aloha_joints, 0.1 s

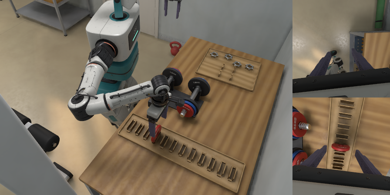R joints 123 83 -109 110 99 -101 43, 372 -428 135, 0 0 -100, -26 -97 0, 103. L joints 103 103 -78 119 -80 112 -82, 269 481 158, 0 0 -100, 98 -17 0, 75. Torso joints 331. Base. Camera 470 -989 988, -17 63 -76, 97 25 -1
[1.799, 1.794, -1.369, 2.080, -1.399, 1.963, -1.431, 0.58, 2.146, 1.443, -1.906, 1.918, 1.723, -1.769, 0.743, 0.81, 0.331, 0.000, 0.000, 0.000]

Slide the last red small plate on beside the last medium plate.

[1.799, 1.793, -1.369, 2.080, -1.399, 1.964, -1.430, 0.58, 2.076, 1.463, -1.932, 1.945, 1.672, -1.684, 0.739, 0.81, 0.331, 0.000, 0.000, 0.000]
